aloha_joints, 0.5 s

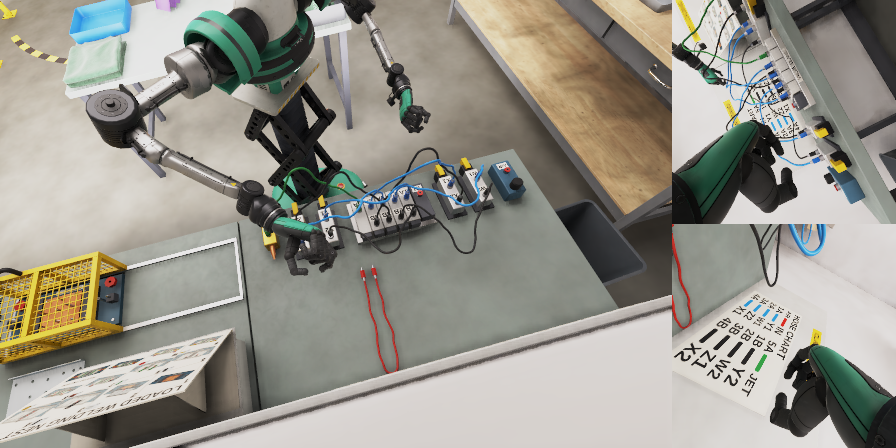R joints 39 104 -56 110 -23 -20 41, 514 -562 349, 66 -72 -22, 74 68 0, 11, tips 18 28 106, 17 65 108, 6 43 74, -10 40 66, -21 39 60. L joints 9 50 -42 108 -41 -1 2, 499 125 129, 97 -4 -24, 4 100 0, 10, tips 18 -29 107, 17 -65 108, 6 -44 74, -10 -40 66, -21 -39 59. Torso joints 368. Base. Camera 712 -688 992, -30 35 -89, 85 51 -9
[0.163, 0.878, -0.739, 1.892, -0.723, -0.024, 0.041, 0.10, 0.018, -0.029, 0.107, 0.017, -0.065, 0.108, 0.006, -0.044, 0.074, -0.010, -0.040, 0.066, -0.021, -0.039, 0.059, 0.679, 1.817, -0.983, 1.913, -0.406, -0.351, 0.714, 0.12, 0.018, 0.028, 0.106, 0.017, 0.065, 0.108, 0.006, 0.043, 0.074, -0.010, 0.040, 0.066, -0.021, 0.039, 0.060, 0.368, 0.000, 0.000, 0.000]

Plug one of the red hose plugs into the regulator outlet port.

[0.164, 0.878, -0.741, 1.894, -0.723, -0.026, 0.040, 0.10, 0.018, -0.029, 0.107, 0.018, -0.065, 0.108, 0.006, -0.044, 0.073, -0.010, -0.040, 0.066, -0.021, -0.039, 0.059, 0.682, 1.818, -0.987, 1.912, -0.412, -0.349, 0.720, 0.12, 0.018, 0.028, 0.106, 0.017, 0.065, 0.108, 0.006, 0.043, 0.073, -0.010, 0.040, 0.066, -0.021, 0.039, 0.059, 0.368, 0.007, 0.005, 0.037]
